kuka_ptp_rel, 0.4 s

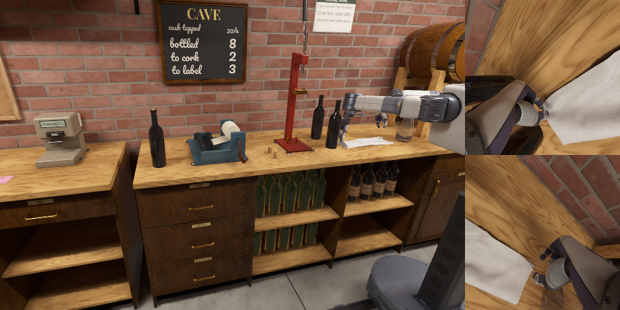R joints 84 29 -89 83 65 -77 54, 632 -127 997, -25 -8 -96, 97 1 -26, 18, tips 15 24 125, 15 70 126, 7 44 74, -10 41 66, -21 39 59. L joints 85 23 -101 67 74 -84 48, 617 186 932, -51 24 -83, -86 -17 48, 0, tips 13 -40 125, 16 -53 126, 7 -45 62, -10 -43 56, -22 -42 51. Torso joints 758. Base. Camera -735 1271 1480, 89 -23 -39, -24 -97 1

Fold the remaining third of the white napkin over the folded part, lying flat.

R: GRIP(18.6)
L: GRIP(12.4)
L: SET_thumb({thumb_x -1.0, thumb_y 27.7, thumb_z 2.8})
L: SET_index({index_x -4.9, index_y -31.8, index_z 4.4})
L: SET_middle({middle_x 0.0, middle_y 1.7, middle_z 6.4})
L: SET_ring({ring_x 0.0, ring_y 1.9, ring_z 5.9})
L: SET_little({little_x 0.6, little_y 2.2, little_z 7.1})
